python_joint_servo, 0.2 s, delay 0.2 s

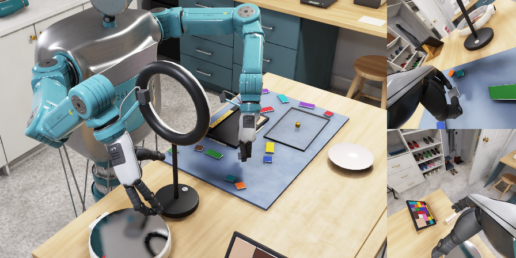R joints 103 43 -39 52 57 -102 71, 631 -432 328, 25 61 -75, 50 -75 -44, 96, tips 15 -12 123, 21 106 124, 4 106 125. L joints 107 31 -114 94 92 -33 8, 540 61 45, -2 -1 -100, -57 82 0, 12, tips 18 -27 107, 17 -64 108, 7 -43 68. Torso joints 284. Base. Camera 1172 -1025 1010, -50 66 -57, 80 60 -1
right.servo_j([1.791, 0.755, -0.679, 0.902, 0.988, -1.782, 1.241])
right.gripper.move(0.096)
right.move_thumb(0.015, -0.012, 0.123)
right.move_index(0.021, 0.106, 0.124)
right.move_middle(0.004, 0.106, 0.125)
left.servo_j([1.867, 0.540, -1.987, 1.646, 1.611, -0.583, 0.148])
left.gripper.move(0.012)
left.move_thumb(0.018, -0.027, 0.107)
left.move_index(0.017, -0.064, 0.108)
left.move_middle(0.007, -0.043, 0.068)
torso.move(0.284)
base.move(0.000, 0.000, 0.000)

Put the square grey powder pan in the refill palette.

right.servo_j([1.789, 0.755, -0.680, 0.902, 0.988, -1.781, 1.241])
left.servo_j([1.758, 0.840, -1.826, 1.720, 2.035, -0.841, -0.674])
left.gripper.move(0.000)
left.move_thumb(0.017, -0.031, 0.105)
left.move_index(0.019, -0.057, 0.105)
left.move_middle(0.007, -0.044, 0.064)
